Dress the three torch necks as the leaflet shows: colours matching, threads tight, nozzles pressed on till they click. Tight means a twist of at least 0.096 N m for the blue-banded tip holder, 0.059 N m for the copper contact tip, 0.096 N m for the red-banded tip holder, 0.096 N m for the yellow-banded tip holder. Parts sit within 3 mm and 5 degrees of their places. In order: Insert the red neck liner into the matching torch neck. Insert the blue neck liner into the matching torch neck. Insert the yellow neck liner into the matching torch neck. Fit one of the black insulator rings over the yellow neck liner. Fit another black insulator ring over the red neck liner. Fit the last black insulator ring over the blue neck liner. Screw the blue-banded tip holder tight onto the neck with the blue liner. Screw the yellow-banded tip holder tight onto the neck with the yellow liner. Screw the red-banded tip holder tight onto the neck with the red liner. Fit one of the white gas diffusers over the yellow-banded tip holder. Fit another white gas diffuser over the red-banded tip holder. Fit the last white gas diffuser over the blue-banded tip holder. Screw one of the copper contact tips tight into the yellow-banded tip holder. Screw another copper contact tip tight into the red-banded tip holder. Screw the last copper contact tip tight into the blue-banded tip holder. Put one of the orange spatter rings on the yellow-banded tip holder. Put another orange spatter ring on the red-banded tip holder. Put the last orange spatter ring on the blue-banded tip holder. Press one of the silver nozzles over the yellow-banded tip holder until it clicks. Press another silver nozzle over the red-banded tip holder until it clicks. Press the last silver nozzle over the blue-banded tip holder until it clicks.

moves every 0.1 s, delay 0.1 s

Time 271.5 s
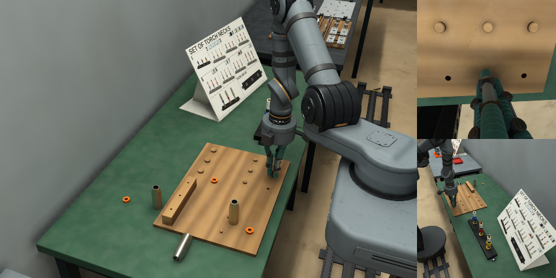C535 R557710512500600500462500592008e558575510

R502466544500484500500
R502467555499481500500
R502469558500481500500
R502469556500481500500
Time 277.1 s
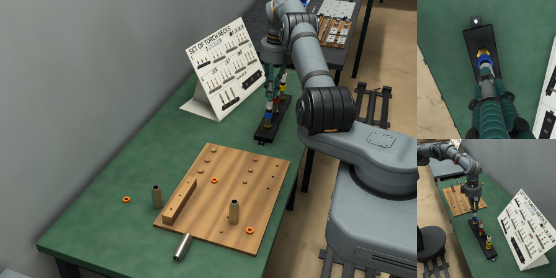C535 R559681577499600499402499481016e564600519

R500500500500454500500
R500500500500444500500
R500500500500442500500
R500500500500442500500
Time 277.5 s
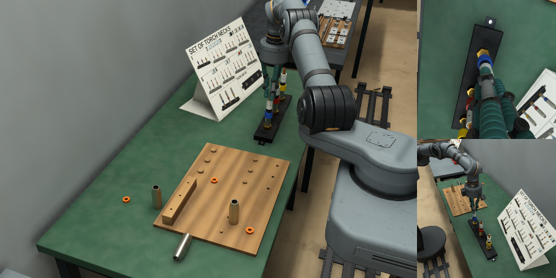C535 R559682577500600499436499423016e565596520

R500500500500443500500
R500500500500443500500
R500500500500443501500
R500500500500442501500
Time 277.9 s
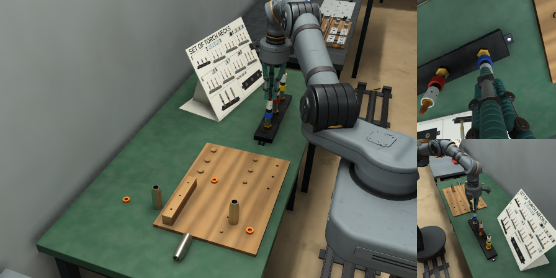C535 R559682576500600499518499402016e566592520

R501500500500442500500
R500499500500443500500
R499500500500443500500
R500500500500442500500
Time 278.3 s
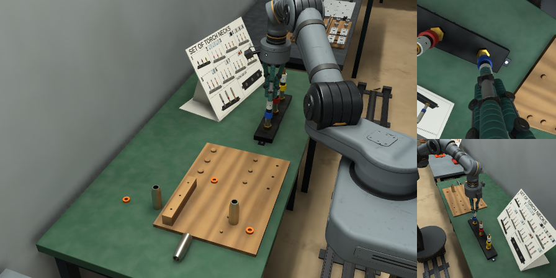C535 R559682576500600499587500451016e567589521

R500500500499442500500
R500500500499443500500
R500500500500443500500
R500500500500442500500
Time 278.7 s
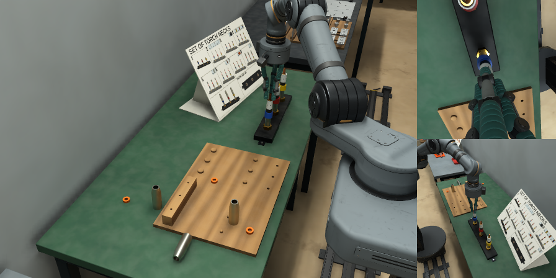C535 R559682577500600499593500536016e569587523

R500500500500442500500
R500500500500443500500
R500500500500443500500
R500500500499442500500
